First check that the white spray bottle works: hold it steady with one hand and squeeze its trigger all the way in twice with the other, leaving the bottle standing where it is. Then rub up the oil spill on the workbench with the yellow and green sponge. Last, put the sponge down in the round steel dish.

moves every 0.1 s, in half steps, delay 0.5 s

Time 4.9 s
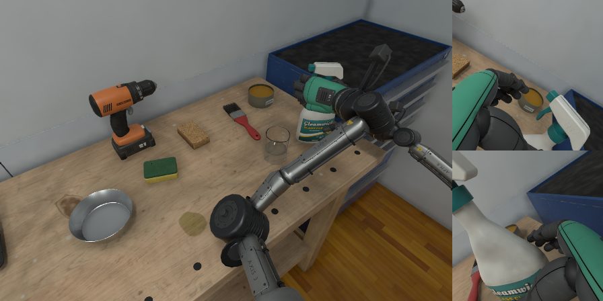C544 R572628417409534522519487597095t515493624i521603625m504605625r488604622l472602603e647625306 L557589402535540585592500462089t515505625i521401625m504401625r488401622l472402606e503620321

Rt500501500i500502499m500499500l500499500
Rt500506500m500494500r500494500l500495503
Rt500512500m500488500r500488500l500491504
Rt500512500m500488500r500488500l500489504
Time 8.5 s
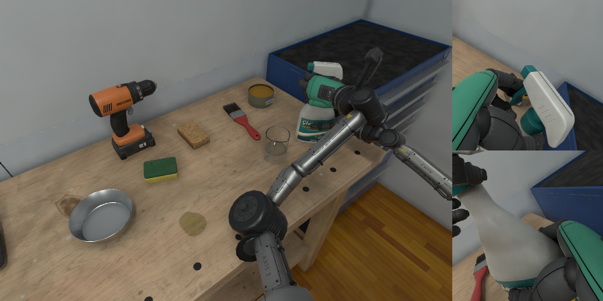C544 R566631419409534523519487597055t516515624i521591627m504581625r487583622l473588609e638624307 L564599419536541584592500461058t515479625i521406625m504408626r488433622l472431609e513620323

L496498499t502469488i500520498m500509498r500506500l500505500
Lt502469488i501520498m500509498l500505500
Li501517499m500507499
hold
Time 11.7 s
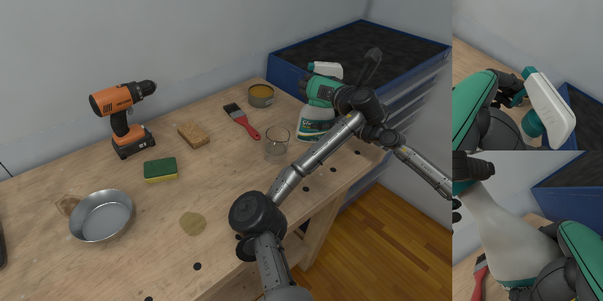C544 R566631419409534523519487597055t515516624i522592627m504581626r488583622l473588609e638624307 L564599419536541584592500461069t515494624i521410626m504410625r488412622l472410609e512620323

Lt500496499i499505500m500503499r500485500l500485500
Lt501484496i499513501m500507500
Lt503472490i499521500m500512499
Lt503469490
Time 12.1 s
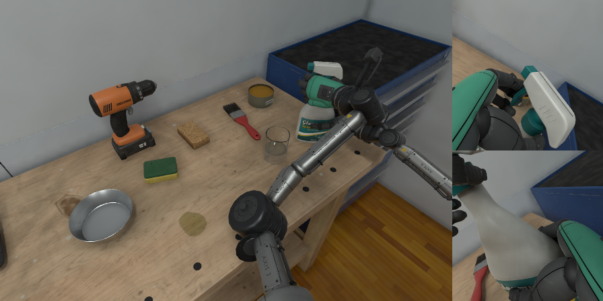C544 R566631419409534523519487597055t515516625i522592627m504581626r488583622l473588609e638624307 L564599419536541584592500461058t515481624i521407625m504408626r488427622l473425609e512620323

Lt503468488i500521498m500511498r500500499l500501500
Ri499499500 Lt503469489i500521498m500509498r500504500l500505500
R502500500 Lt503469489r500505500l500506500
hold
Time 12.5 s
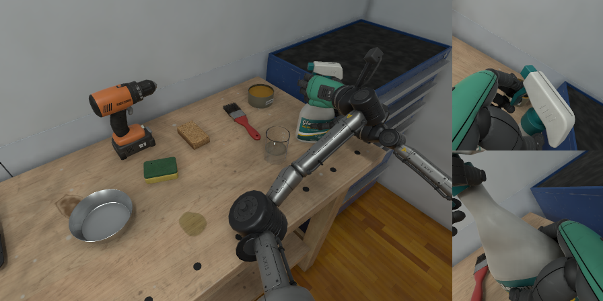C544 R566631419409534522519487597055t515516625i522592627m504582626r488583622l473588609e638624307 L564599419536541584592500461053t515478624i521410625m504410625r488417622l472413610e512620323

Lm500506499l500501500
hold
hold
Lt501479493i500513499m500504499
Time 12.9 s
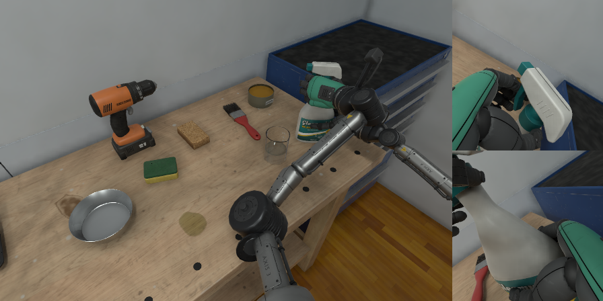C544 R566630419409534522519487597056t515516624i521593627m504582626r488583622l473588609e638624307 L565599419537540584592499460041t516473623i520416625m504418625r488417622l473415610e513621323

Lt500494499i500504500m500501500
Lt500501500i500499500m500499500r500499500
Li500499500m500499500r500498500l500498500
Lt501497499i500499500m500500499r500497500l500497500
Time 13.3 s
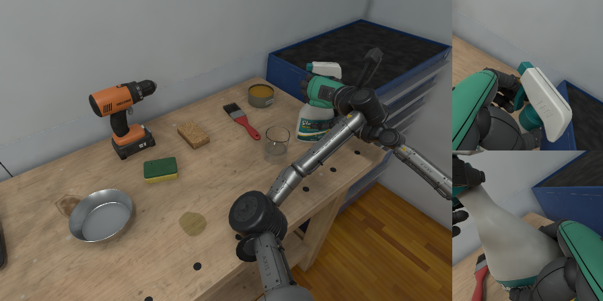C544 R566630419409534522518487597056t515517624i521593627m504582626r487583622l473588609e638624307 L565599419537540584592499460041t516473623i520416625m504418625r488419622l473417609e512621323

Lt501497499m500501499r500497500
Lt501503500i500496501m500498500r500494500l501497500
Lt501516500i500490501m500492500r500489500l501494499
Lt500526500i500487501m500485500r500485500l500490497
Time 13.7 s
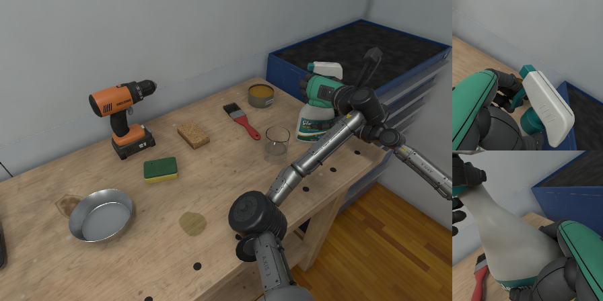C544 R566630419409534522519487597056t515517624i521593627m504582626r487583622l473588609e638624307 L564599419536540584592499461051t515479624i520413625m504414626r488419622l473417609e512621323

Li500487498m500482499r500487500l499488495
Lt499511500i500495500m500491500r500493500
Lt500502500i500500501m500501500r500499500l499495498
Rt499513498m501490498 L499498496i500504501m500506500
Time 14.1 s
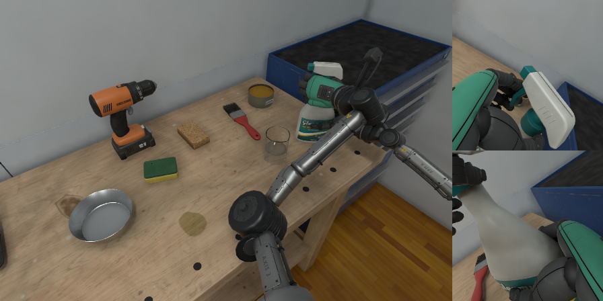C544 R566630419409534522519487597056t515517624i521593627m504582626r487583622l473588609e638624307 L564599419536541584592500461058t515482624i521408625m504410625r488414622l473413609e512621323

Rt500504499i500499500m500497499l500501500 L492492485i500505501m500506500
Rt500499500i500501500m500501500r500501500 L484484469i500504500m500504500r500501500
Rt500499500i500502500m500501500r500502500l500501500 L479476450
Rt499498500i500503500m500502500r500503500l500502499 L473474439
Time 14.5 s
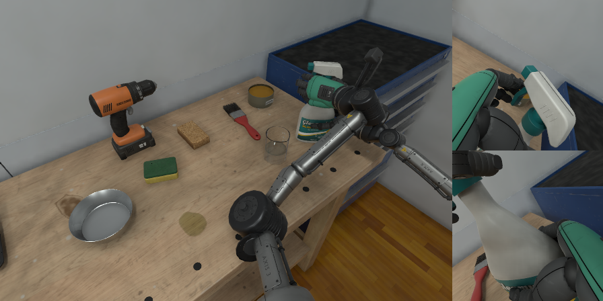C544 R566631419409534522519487597055t515517625i521593627m504582626r487583622l473588609e638624307 L564599419536541584592500461096t515506624i521395624m504394625r488399622l473403606e512620323

Rt499498500i500503500m500502500r500503500l500503499 L461476436495502503500e449498488
R502498498t499492500i500506499m500508500r500507500l500506498 L444480439493506509500
R513494496t500483500i500508498m500513500r500512500l500507497 L424496454488514514500
R527486492t500481500i500508497m500517499r500513500l500510496 L410510469483518520500t500501500i500499500r500499500
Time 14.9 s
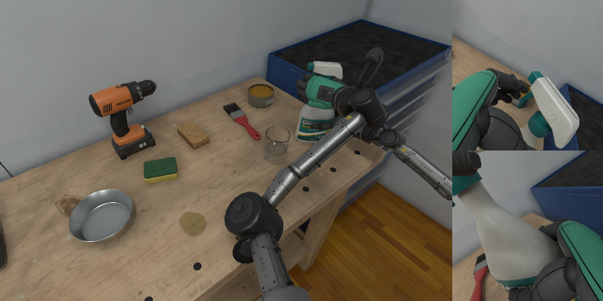C544 R566631419409534523519487597058t516515624i521593627m504583626r487583622l473589609e638624307 L562597415535540584592500461089t515505624i521401625m504401625r488401622l472401605e510621323

R544482488t500481498m500515499r500512500 L402520478480520523500
R559478484i500502499r500508500 L403524484478522523500m500499500e413492447
R565476481r500507500l499507497 L403524486478522523500e418486441
R566474477 L403522486480520523500e426484439
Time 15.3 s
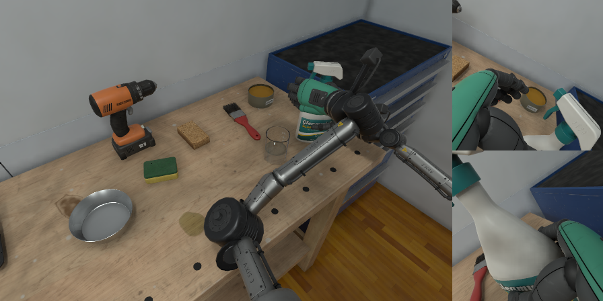C544 R567631419409534523519487597069t515510625i521600626m504589626r487589622l473593608e639624307 L552592402536545582591503458088t515505624i521402625m504401625r488401622l472401605e500621320

R567476467 L403524484480520523500
R567482455l499502499 L403526484480520523500l500499500
R565488441 L403526486480522523500
R561494430 L405524486480522525500t500501500i500499500m500499500r500499500
